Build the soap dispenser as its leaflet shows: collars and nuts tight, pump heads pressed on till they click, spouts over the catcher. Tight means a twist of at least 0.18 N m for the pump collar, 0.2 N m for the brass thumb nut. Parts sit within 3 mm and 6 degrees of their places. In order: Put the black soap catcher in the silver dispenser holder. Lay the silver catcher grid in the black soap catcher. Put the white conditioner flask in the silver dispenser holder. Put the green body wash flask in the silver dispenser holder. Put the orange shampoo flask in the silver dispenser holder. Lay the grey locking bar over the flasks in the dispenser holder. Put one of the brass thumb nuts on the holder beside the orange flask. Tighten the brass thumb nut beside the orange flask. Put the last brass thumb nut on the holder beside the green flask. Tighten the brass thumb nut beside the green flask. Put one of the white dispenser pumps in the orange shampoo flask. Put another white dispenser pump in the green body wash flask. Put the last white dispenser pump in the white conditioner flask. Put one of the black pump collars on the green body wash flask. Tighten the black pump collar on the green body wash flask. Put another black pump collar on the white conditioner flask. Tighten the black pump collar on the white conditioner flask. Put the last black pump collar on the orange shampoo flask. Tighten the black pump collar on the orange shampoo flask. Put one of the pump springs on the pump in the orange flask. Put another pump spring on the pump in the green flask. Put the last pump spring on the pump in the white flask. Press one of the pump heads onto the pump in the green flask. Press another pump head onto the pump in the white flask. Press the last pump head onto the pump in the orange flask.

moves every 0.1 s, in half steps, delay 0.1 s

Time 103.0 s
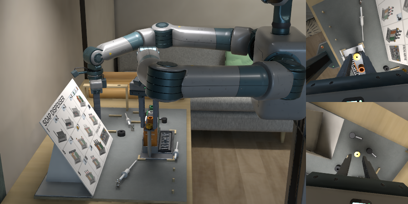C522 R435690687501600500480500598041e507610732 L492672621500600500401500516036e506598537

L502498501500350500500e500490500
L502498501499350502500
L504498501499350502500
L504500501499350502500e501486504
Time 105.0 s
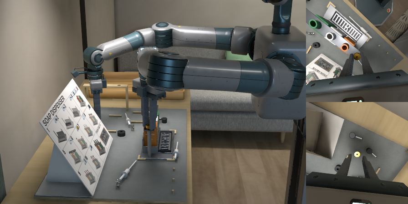C522 R435690687501600500480500598041e507610732 L492672621500600500563500423026e507591538

L502498501500644500500e497520497
L502498501500646500500
L502498501500646500500
L502498501500646500500e498514501
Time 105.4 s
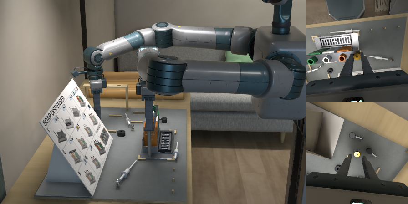C522 R435690687501600500480500598041e507610732 L492672621500600500488500401026e507594538

L502498501500646500500
L502498501500646500500
L502498501500646500500
L502498501500646500500e498512501
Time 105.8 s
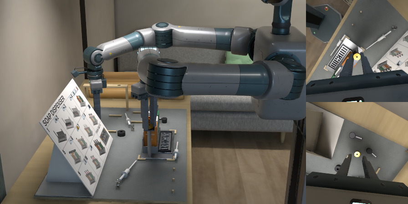C522 R435690687501600500480500598041e507610732 L492672621500600500413500450026e506597538

L502498501500646500500
L502500501500646500500
L502500501500646500500
L502500501500646500500e497514503
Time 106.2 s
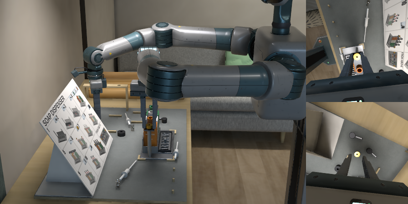C522 R435690687501600500480500598041e507610732 L492672621500600500402500520026e506598537

L502500501500646500500
L502500501500648500500
L502500501500648500500
L502500501500646500500e498514501
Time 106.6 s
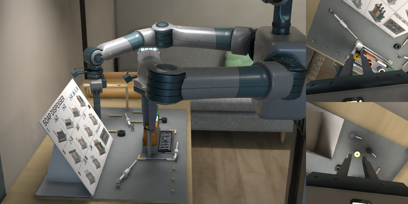C522 R435690687501600500480500598041e507610732 L492672621500600500458500591026e506601537

L502500501500646500500
L502500501500646500500
L502500501500646500500
L502500501500646500500e498512501
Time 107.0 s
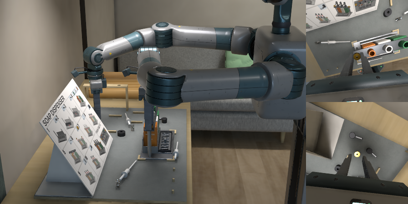C522 R435690687501600500480500598041e507610732 L492672621500600500528500596026e506602537

L502500501500646500500
L502500501500642500500
L502500501500606500500
hold
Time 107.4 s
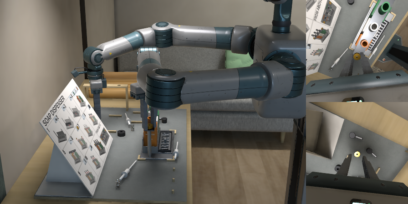C522 R435690687501600500480500598041e507610732 L492672621500600500589500546026e505604537

hold
hold
hold
hold
L502500501500500500515
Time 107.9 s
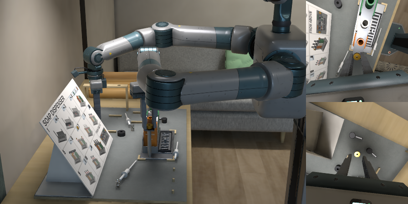C522 R435690687501600500480500598041e507610732 L492672621500600500595500530026e505604537

L502500501500500500510
hold
hold
L502496501500480500500
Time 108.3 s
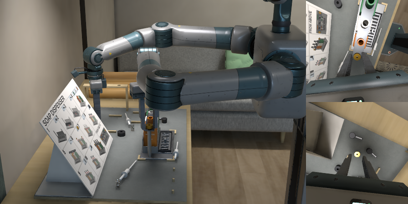C522 R435690687501600500480500598041e507610732 L492672621500600500595500530036e505605537

L502496501500436500500
L502498501500394500500
L502498501500368500500
L504498501498358499500e498490506
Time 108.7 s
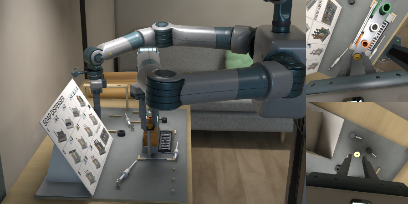C522 R435690687501600500480500598041e507610732 L491672621500600500572500570036e505604537

L502498499498356499500
L502498501500354500500
L502498501500354500500
L502498501500354500500e501496498
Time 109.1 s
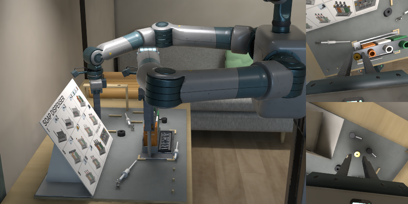C522 R435690687501600500480500598041e507610732 L491672621501600500508500600036e505603537

L502498501500354500500
L502498501500354500500
L504498501500354500500e500492500
L504498501500354500500
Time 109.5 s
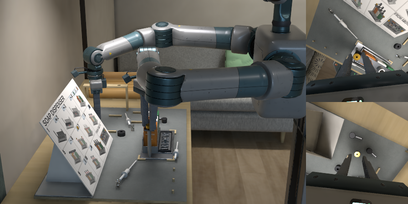C522 R435690687501600500480500598041e507610732 L492672621501600500432500574036e505602537

L502498501500354500500
L502500501500354500500e501488504
L502498501499354502500
L502498501499354502500
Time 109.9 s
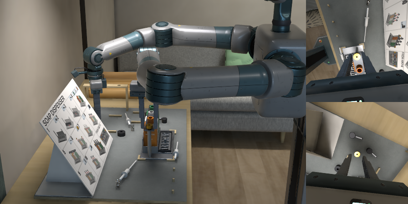C522 R435690687501600500480500598041e507610732 L492672621500600500401500490036e506599537

L502496499500354500500
L502498499500354500500
L502498499500354500500
L502498501500354500500e499492502
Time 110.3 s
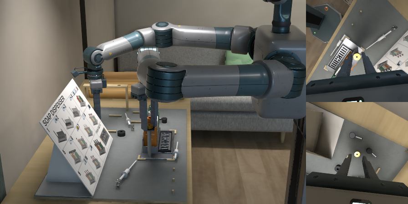C522 R435690687501600500480500598041e507610732 L492672621500600500432500427036e506598537

L502498501500354500500
L502498501500354500500
L502498501500354500500e500484506
L502500501500354500500
